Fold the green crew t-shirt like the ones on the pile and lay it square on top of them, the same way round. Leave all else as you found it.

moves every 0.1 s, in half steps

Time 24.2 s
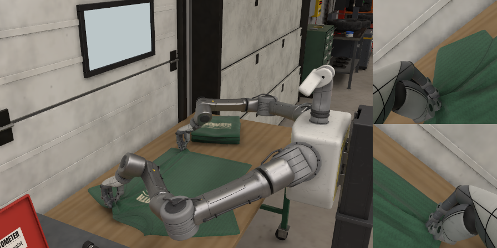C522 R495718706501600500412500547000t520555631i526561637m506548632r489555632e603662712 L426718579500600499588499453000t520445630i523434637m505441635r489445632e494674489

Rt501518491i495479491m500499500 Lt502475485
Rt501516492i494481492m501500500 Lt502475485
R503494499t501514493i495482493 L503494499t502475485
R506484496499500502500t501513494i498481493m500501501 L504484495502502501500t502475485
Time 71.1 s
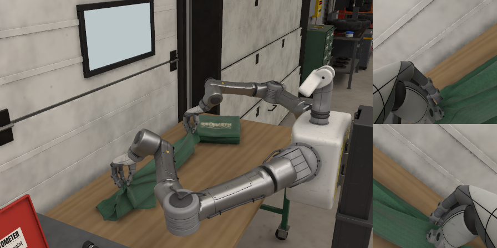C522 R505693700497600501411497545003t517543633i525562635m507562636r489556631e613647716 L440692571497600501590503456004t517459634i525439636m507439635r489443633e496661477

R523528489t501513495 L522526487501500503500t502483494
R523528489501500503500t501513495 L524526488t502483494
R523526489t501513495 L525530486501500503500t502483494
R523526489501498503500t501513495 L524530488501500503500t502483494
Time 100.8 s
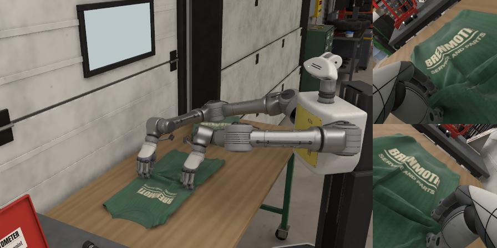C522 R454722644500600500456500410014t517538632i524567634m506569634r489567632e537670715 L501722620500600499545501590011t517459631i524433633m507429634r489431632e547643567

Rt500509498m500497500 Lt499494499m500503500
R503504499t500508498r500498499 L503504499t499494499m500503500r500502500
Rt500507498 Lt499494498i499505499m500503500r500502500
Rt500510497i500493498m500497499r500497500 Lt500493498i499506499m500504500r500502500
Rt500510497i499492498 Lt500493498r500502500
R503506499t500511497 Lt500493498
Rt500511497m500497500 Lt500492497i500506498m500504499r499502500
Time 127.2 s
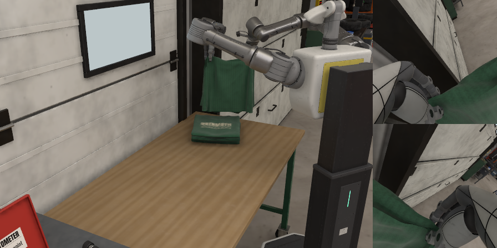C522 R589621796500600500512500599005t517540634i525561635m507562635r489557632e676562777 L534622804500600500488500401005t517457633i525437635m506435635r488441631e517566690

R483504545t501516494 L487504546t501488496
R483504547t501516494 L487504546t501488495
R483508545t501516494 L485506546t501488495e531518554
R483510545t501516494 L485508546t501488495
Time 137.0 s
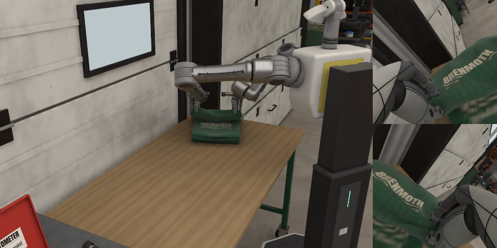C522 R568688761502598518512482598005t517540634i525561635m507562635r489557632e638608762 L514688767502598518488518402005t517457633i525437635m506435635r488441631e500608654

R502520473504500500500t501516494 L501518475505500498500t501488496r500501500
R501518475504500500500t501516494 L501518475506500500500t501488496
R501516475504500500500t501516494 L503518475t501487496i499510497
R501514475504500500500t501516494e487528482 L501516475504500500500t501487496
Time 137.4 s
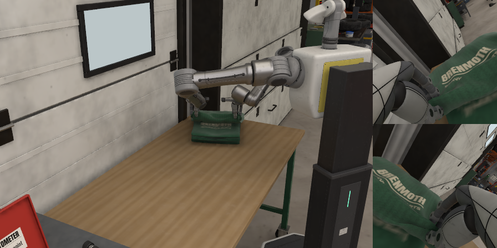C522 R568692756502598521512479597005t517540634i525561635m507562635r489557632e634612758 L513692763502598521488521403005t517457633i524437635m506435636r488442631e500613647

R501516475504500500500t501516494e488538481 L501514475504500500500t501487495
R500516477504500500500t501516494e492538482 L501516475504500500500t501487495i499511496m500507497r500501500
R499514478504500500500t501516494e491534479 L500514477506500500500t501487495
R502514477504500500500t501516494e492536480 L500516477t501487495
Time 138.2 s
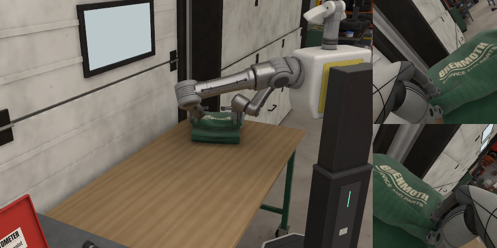C522 R567698747503596527511473596005t517541634i525561635m507562635r489557632e632625752 L512699754503596527488527405004t517457633i526437636m506435636r488443631e502623636

R501508485t501516494 L501506485t501487495
R501502492502500501500t501516494 L503502493t501487495
Rt501516494 Lt501487495
Rt501516494 Lt501487495
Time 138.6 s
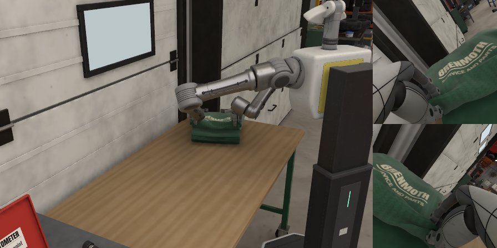C522 R567700745504596529511471595005t517541634i525561635m507562635r489557632e631626750 L512700752503596529489529405004t517457633i526437636m506435636r488443631e502625634

Rt501516494 Lt501487495
Rt501516494 Lt501487495
Rt501516494 Lt501487495
R502500501t501516494 L504496500t501487495
Rt501516494 Lt501487495
Rt501516494 Lt501487495
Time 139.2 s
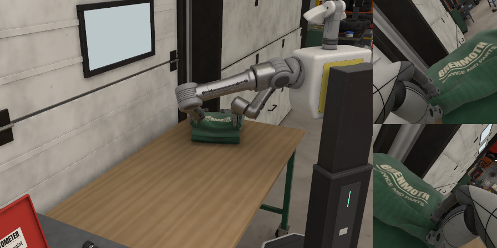C522 R567700746504596529511471595005t517541634i525561635m507562635r489557632e631626750 L512700752503596529489529405004t517457633i526437636m506435636r488443631e502625634

Rt501516494 Lt501487495
Rt501516494m499495498 Lt501487495
Rt501516494 L503498499t501487495
Rt501516494 Lt501487495
Rt501516494 Lt501487495
Rt501516494 Lt501487495
Rt501516494 Lt501487495
Rt501516494 Lt501487495
Rt501516494 Lt501487495
Rt501516494 Lt501487495
Rt501516494 Lt501487495
Rt501516494 Lt501487495
Rt501516494 Lt501487495
Rt501516494 Lt501487495
Rt501516494 Lt501487495
Rt501516494 Lt501487495
Rt501516494 Lt501487495
Rt501516494 Lt501487495
Rt501516494 Lt501487495
Rt501516494 Lt501487495
Rt501516494 Lt501487495
Rt501516494 Lt501487495
Rt501516494 Lt501487495
Rt501516494 Lt501487495
Rt501516494 Lt501487495
Rt501516494 Lt501487495
Rt501516494 Lt501487495
R503498497t501516494 L503498497t501487495
R503500493t501516494 L504500495t501487495
R502502490t501516494 L503500493t501487495
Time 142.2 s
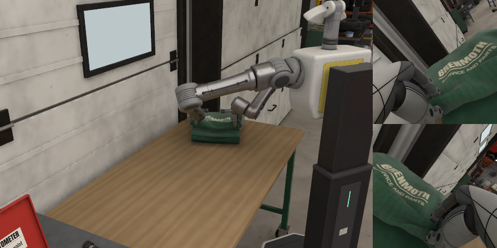C522 R567700745504596529511471595005t517541634i525562635m506562635r489557632e631626750 L512700752503596529489529405004t517457633i526437636m506435636r488443631e502625633

R502504488t501516494 L502502488t501487495
R500504487t501516494 L501504485t501487495
R501502485t501516494e496516488 L501504485t501487495
R501502485t501516494e499526487 L500504487t501487495
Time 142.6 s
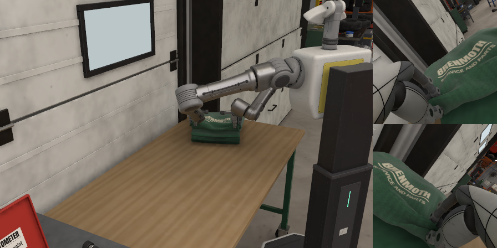C522 R566701743504596529511471595005t517541634i525562635m506562635r489557632e631628748 L512701750503596529489529405004t517457633i526437636m506435636r488443631e503625632

R501504485t501516494e502526488 L501504485t501487495
R501506485t501516494e499520487 L501506485t501486495
R501506485t501516494 L501506485t501486495
R501506485t501516494 L502508484t501486495
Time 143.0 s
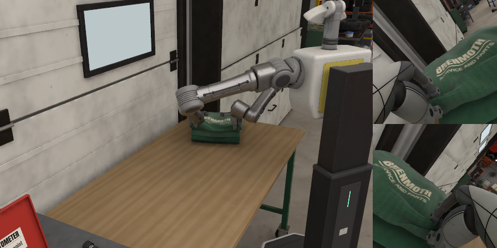C522 R566703740504596529512471595005t517540634i525562635m506562635r489557632e631632746 L512703747503596529489529405004t517457633i526437636m506435636r488443631e503626629

R501506485t501516494 L503506486t501486495
R503506486t501516494 L502504488t501486495
R504506489t501516494 L502504488t501486495
R502504490t501516494 L502502488t501486495
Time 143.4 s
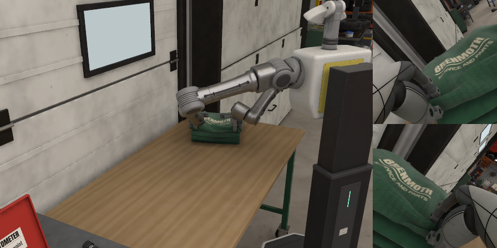C522 R566704738503596529512471595006t517540634i525562635m506562635r489557632e630634744 L511704745503596529489529405005t517457633i526437635m506435636r488443631e504627627

R502502490t501516494 L503502491t501486495
Rt501516494 L503500493t501486495
Rt501516494 Lt501486495
Rt502516494 Lt501486495
Rt502517494 Lt501486495
Rt502517494 Lt501486495
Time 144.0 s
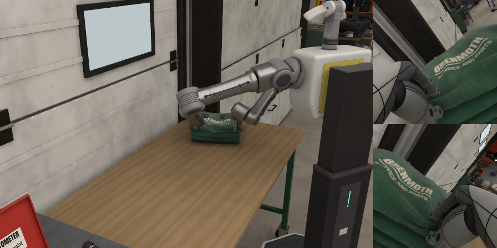C522 R566705737503596529512471595006t517540634i525562635m506562635r489557632e630634744 L511705744503596529489529405005t517457633i526437635m506435636r488443631e504627626

R501500496t501515495i498490497m500496499r500500499 Lt501488496i498509497m500506498
R502500494t500507497i499495498m500499499r500503500 L501498496t500495498i499505498m500504498r500496500
R503498493497500501500t500499500i500501500m500503501r500508500 L501496492t499504500i499499499m500500499r500492500
R502494490493500502500t499493500i500507500m500507500r500509500 L502494490496500500500t498510501i500494500m500496500r501491500
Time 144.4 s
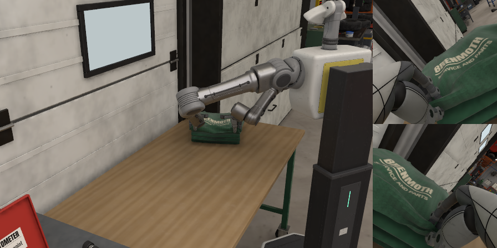C522 R566705736503596528512472595010t516538634i525564636m506564635r489562631e630635743 L511704743503596528489529405009t517461634i525436635m506435635r488438631e504627626

R500492487491500501500t500497500i500503500m500503500r500506500 L502492488491500501500t499506501i500497500m500499500
R500490487491500501500t499494500i500505500m500505500r500506500 L502492488489500502500t499508501i500494501m500497500r500494500
R503490486489500500500t500498500i500501500m500501500r500502500 L503490486489500502500t500503500i500498500r500497500
R504488484487500501500t499496500i500504500m500505500r500505500 L502486484487500501500t499505500i500495500m500495500r500494500
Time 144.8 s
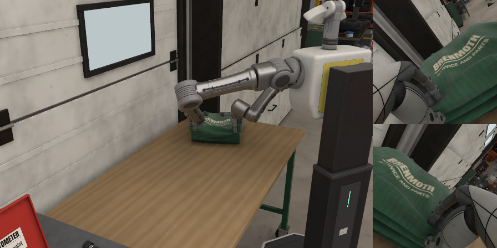C522 R565703733503598521512479597021t516532634i525569636m506569635r489568631e631634745 L511703740502598521488521403021t515469635i525431636m506431635r489431631e502620627

R502484484487500501500t500498500i500502500m500502500r500503500e501490509 L500482483487500501500t500500499i500499500m500499500r500499500
R500480483487500501500t499495500i500505500m500505500r500506500e497478509 L498478482487500501500t500503500i500496500m500496500r500496500
R500474483486500503500t500498500i500502500m500501500r500502500e494472511 L498474482485500501500t500501500i500498500m500498500r500498500
R501468485484500503500t499495500i500505500m500504500r500505500e494460515 L501468485484500503500t499505500i500495500m500495500r500495500
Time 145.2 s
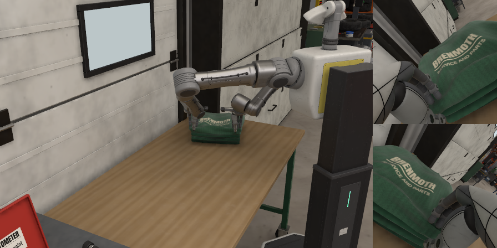C522 R565699729501599511512489599028t515529634i525573636m506573635r489573631e631631747 L510699736501599511488511401027t515471634i525427635m506427635r489427631e500608630

R504458489485500501500t500498500i500502500m500501500r500502500e493448519 L502458490486500503500t500502500i500498500m500498500r500498500e495424530
R507448492489500500500t499495500i500505500m500505500r500505500e493438519 L498448493489500502500t499505500i500496500m500496500r500496500e498422527
R509446493491500501500t500498500i500501500m500502500r500501500e492436516 L496446494491500501500t500502500i500499500m500499500r500499500e500432517
R510452497t499496500i500504500m500505500r500504500e491434512 L497450497t499505500i500496500m500496500r500495500e503450510
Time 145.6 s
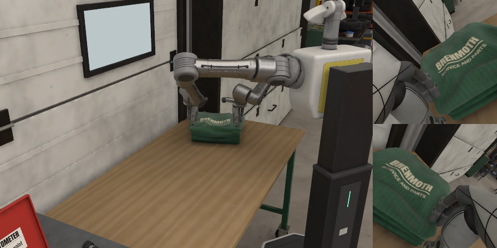C522 R566689727500600503512497599036t514525634i525577636m506577635r489577632e630619752 L509689735500600504488504401035t514475634i525424636m506424636r489423631e500594634

R509454499t499494500i500506500m500506500r500506500e492434510 L498454499t499507500i500493500m500493500r500493500e502460505
R512450502t498491500i500510500m500509500r500510500e495430509 L497450503498500499500t499509500i500490500m500490500r500490500e504462506
R513444505498500499500t498489500i500511500m500511500r500511500e493420506 L495444507t498510500i500489500m500489500r500489500
R512438507t498488500i500511500m500511500r500511500e497412507 L495438509t498511500i500489500m500489500r500489500
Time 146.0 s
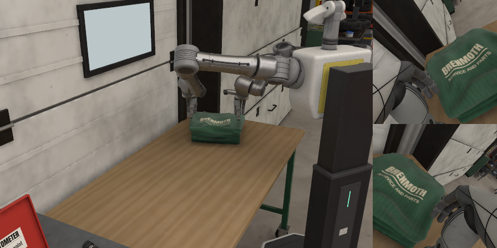C522 R568679728500600503512497599057t513514634i525588636m506588635r489589632e629604754 L507679736500600503488503401057t513485634i525412636m506412636r489412631e501585634

R514432509t498489500i500510500m500511500r500510500e504414506 L494434511497500501500t498511500i500490500m500489500r500490500e504478500
R517432511498500499500m500507500e509416505 L493434514m500493500r500493500e505466508
R519432513e515426510 L493432519
R521432518e519422507 L493428525497500501500
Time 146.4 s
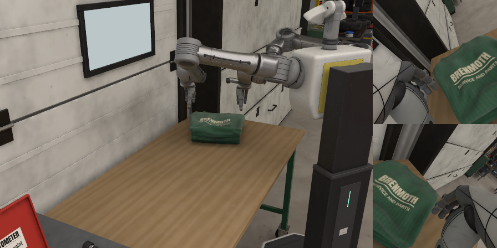C522 R571665730500600502512498599075t511505634i525596636m506596635r489597632e631586756 L505665739500600502488502401074t511494634i525404636m506404636r489403631e502578634

R524434522498500499500e523422506 L494432523
R523438524e529438513 L491436524
R521442523498502499500e530458517 L489440524
R521446523 L491444524497500501500
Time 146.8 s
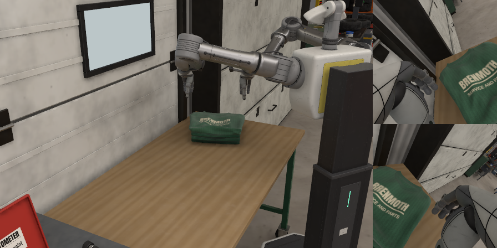C522 R575653735499600501512499599075t511505634i525596636m506597635r489597632e637573759 L503653745500600501488501401074t511495634i525404636m506404636r489403631e503574635

R522454521498500499500 L492450522
R519462518e524468509 L494458521
R515472512e515468499 L497470514
Re504482495
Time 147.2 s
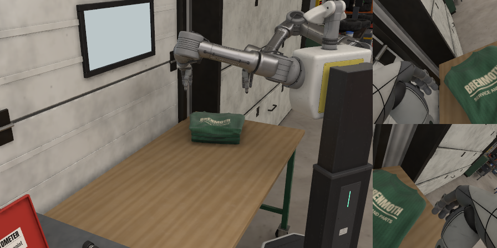C522 R578646739499600500512500599075t511505634i525596636m506597635r489597632e643566761 L501646749500600500488500401074t511495634i525404636m506404636r489403631e503572638

R504494500 L503494499
R503498499
hold
hold
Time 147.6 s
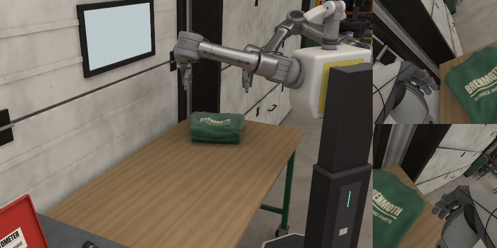C522 R578646739500600500512500599075t511505634i525596636m506597635r489597632e643565761 L501646748500600500488500401074t511495634i525404636m506404636r489403631e503572638

hold
hold
hold
R510506512t499496500i500505500m500505500r500505500 L500506513t499504500i500495500m500495500r500495500
R515512529t499495500i500506500r500506500 L497514531t499505500i500494500m500494500
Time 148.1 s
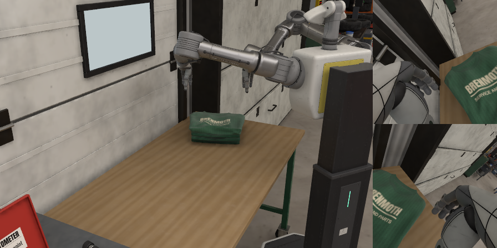C522 R578647739500600500512500599077t511504634i525597636m506597636r489598632e644565761 L501646749500600500488500401076t511495634i525403636m506403636r489402631e503572639

R519516541 L497518544
R519518546 L497520548
R521524546m500501500 L497522548r500499500
R523526547 L497524548
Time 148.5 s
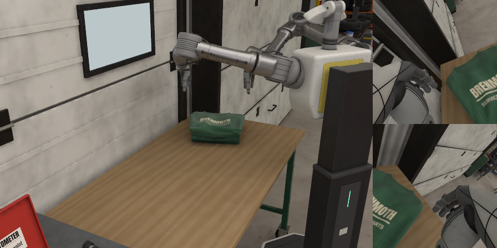C522 R581650748500600500512500599085t510500634i525602636m506601635r489602632e649568766 L500650758500600500488500401085t510500634i525398636m506398636r489398631e502575650

R523530547 L496526550
R525532548 L497530554
R525536548 L496534556
R524538550 L496536556e508526571
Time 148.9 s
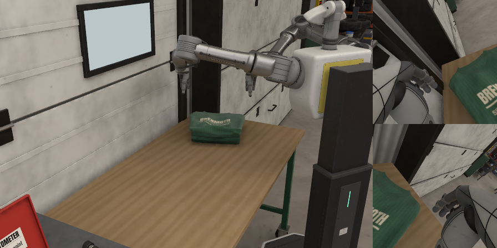C522 R586657758500600500512500599086t510500634i525602636m506602635r489602632e655573772 L498656769500600500488500401085t510500634i525398636m506398636r489398631e502580662

R522540549 L496540552
R521542546 L495544549
R521546542e519532518 L493548547
R519550541e516530514 L496548545
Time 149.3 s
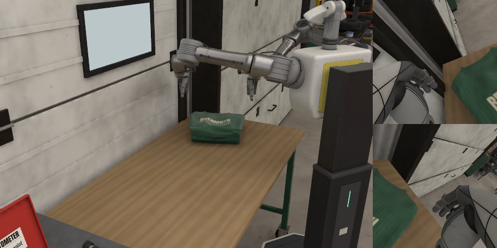C522 R590667769500600500512500599086t510500634i525602636m506602635r489602632e660578776 L496667781500600500488500401085t510500634i525398636m506398636r489398631e505586674

R517552540 L498550540
R514554537 L499554536
R511554534 L500554534
R510556529 L503556531
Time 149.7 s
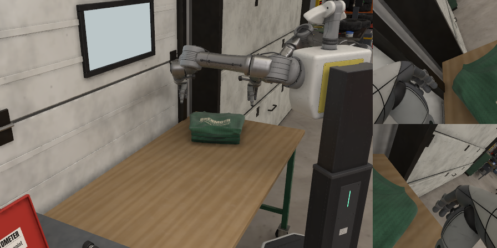C522 R592677776500600500512500599086t510500634i525602636m506602635r489602632e663586779 L495677789500600500488500401085t510500634i525398636m506398636r489398631e508595684

R509558527 L504556525e521552546
R509558522 L505556521e522552544
R508558518 L504556518e524552539
R507556515 L504556517e526554539
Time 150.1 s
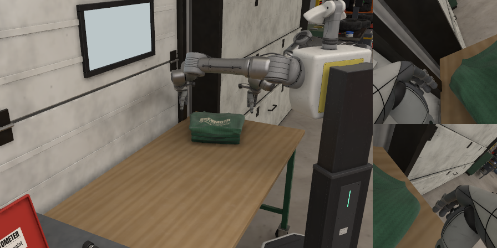C522 R594691782500600500512500599086t510500634i525602636m506602635r489602632e664595780 L496691795500600500488500401085t510500634i525398636m506398636r489398631e511605692

R506556513 L504554512e525552535
R504554508 L505550508
R502550505e488540493 L506548507
R503544503e492532493 L506542507
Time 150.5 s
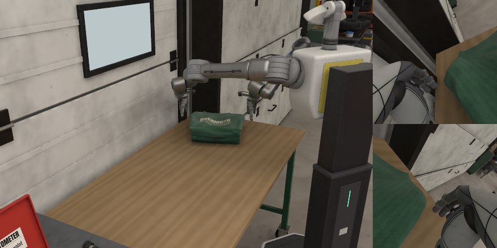C522 R594703785500600500512500599086t510500634i525602636m506602635r489602632e663603779 L496702798500600500488500401085t510500634i525398636m506398636r489398631e516614697

R499538502e492534493 L507540503
R499534502e494532493 L504534500
R500522500e493522495 L503522497
hold
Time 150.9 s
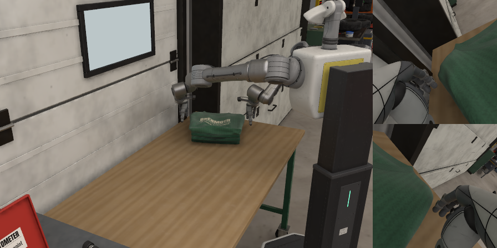C522 R594710785500600500512500599086t510500634i525602636m506602635r489602632e661609778 L496710799500600500488500401085t510500634i525398636m506398636r489398631e519620700

hold
hold
hold
hold
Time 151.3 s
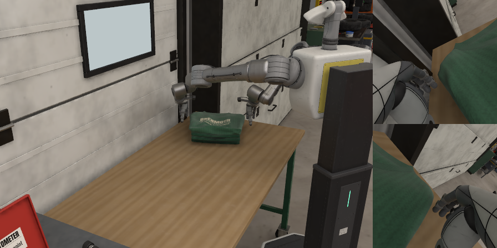C522 R594710785500600500512500599086t510500634i525602636m506602635r489602632e661609778 L496710798500600500488500401085t510500634i525398636m506398636r489398631e519620699

L505496498
L505494498
hold
hold
hold
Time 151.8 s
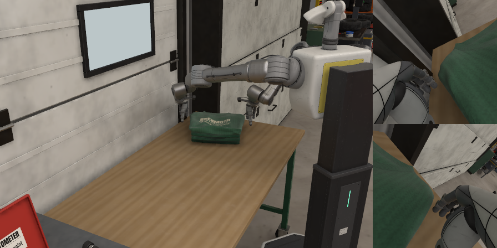C522 R594710785500600500512500599086t510500634i525602636m506602635r489602632e661609778 L496710798500600500488500401085t510500634i525398636m506398636r489398631e519620699

R500498500 L508496496
R496498500 L512496496
R494500500 L515496495
R491500501 L517496496
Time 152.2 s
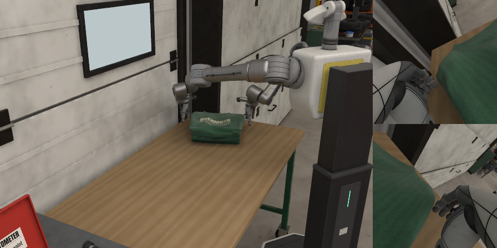C522 R592711785500600500512500599086t510500634i525602636m506602635r489602632e660609777 L497710798500600500488500401085t510500634i525398636m506398636r489398631e518619699

R491498501 L517496496
R491496501 L517496496
R491496501 L517496496
R490498498 L517496496
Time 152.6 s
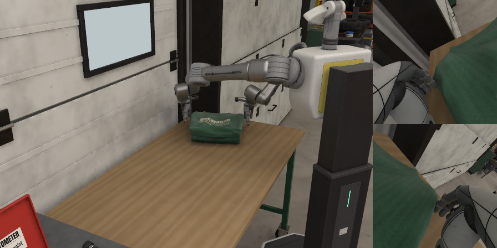C522 R590710786500600500512500599086t510500634i525602636m506602635r489602632e659610777 L500710798500600500488500401085t510500634i525398636m506398636r489398631e517618698

R490498498 L516496497
R492498499 L517498496
R493498502 L517496496
R490498503 L517496496
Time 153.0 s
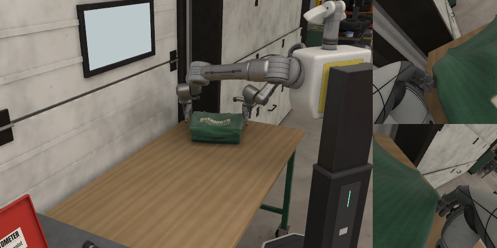C522 R587710786500600500512500599086t510500634i525602636m506602635r489602632e657610776 L502710797500600500488500401085t510500634i525398636m506398636r489398631e517616698

R491498501 L516496497
R491498501 L517496496
R491498501 L517496496
R489498500 L517496496
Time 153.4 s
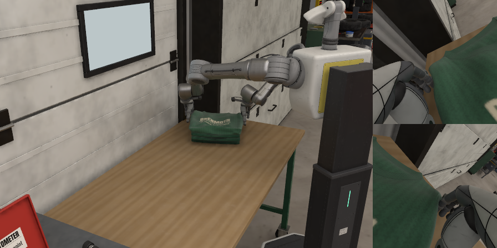C522 R585710786500600500512500599086t510500634i524602636m506602635r489602632e656611775 L505710797500600500488500401085t510500634i525398636m506398636r489398631e516614698

R489496500t500502500i501499500m500499500r500498500 L517498496
R489498500t500508501i501496501m500497500r500495500 L517498496t500502500
R505498498t500513501i502493501m500496500 L503498497t500497500i501502500m500501500r500504500
R508498496t500512501m500496500r500496500 Lt500491501i501505501m500503500r500505500
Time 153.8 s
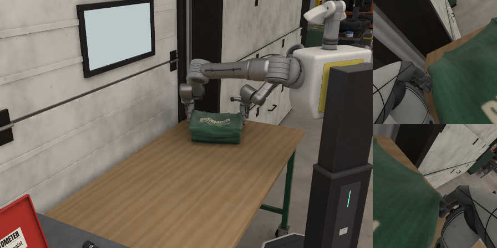C522 R585710786500600500513500599073t512509635i523598636m506599635r489598632e655611774 L505710797500600500489500401084t510499634i524399635m506398636r489399631e516614698

Rt499508500i502494500m500497500 Lt500486501i501508501m500504500r500505500
Rt499505499i501495500m500497500r500497500 Lt500488501i501508501m500504500r500503500
Rt499504499m500497500r500497500 Lt499492500m500504500r500503500
Rt499505499i501494500m500495500r500495500 Lt499495499i501505500m500504500r500503500
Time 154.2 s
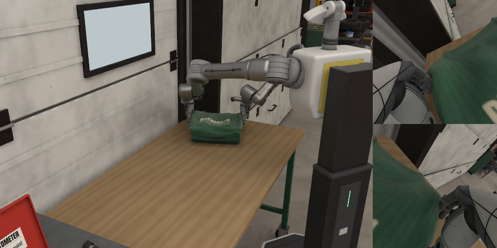C522 R585710787500600500513500599063t513516635i523594636m506595635r489595632e655611774 L505710797500600500488500401065t512486636i524406636m506403636r489404631e516614698

Rt499505499i501492499m500493499r500493500 Lt499498499r500504500
Rt499504499m500493499r500492500 Lt499499498i500504499m500504499r500505500
Rt499502499i501494499m500494499r500492500 Lt499499499i501505499m500505499r500507500
Ri501495500m500495501r500493500 Lt499500499m500505500r500507500
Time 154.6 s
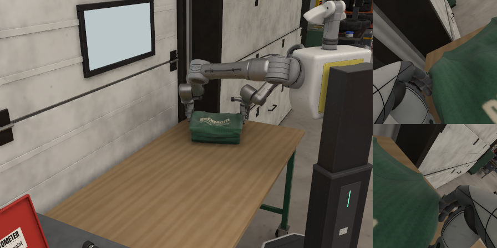C522 R585710786500600500512500599052t514520634i524587635m506587634r489585632e655611774 L505710797500600500488500401058t513484634i524410635m506409635r489411631e516614698

Rt499499500r500494500 Li501504500m500505501r500507500
Rr500496500 Li500504500m500504500r500506500
Rm500498500r500497500 Lm500503500
Rr500497500 Lm500502500r500503500
Ri501498500m500498500 Lr500502500
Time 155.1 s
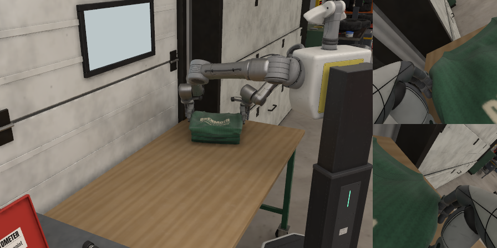C522 R585710787500600500512500599050t513518634i524585635m506583636r489579632e655611774 L505710797500600500488500401055t513485634i524413635m506414635r489418631e516614698

Lm500501500r500502500
R503496497 L503494497i501502500m500501500
R505492498i500497500r500499500 L503492497500502500500
R508490496 L501490496r500501500
R506488496i500498500m500499500 L501490496m500501500
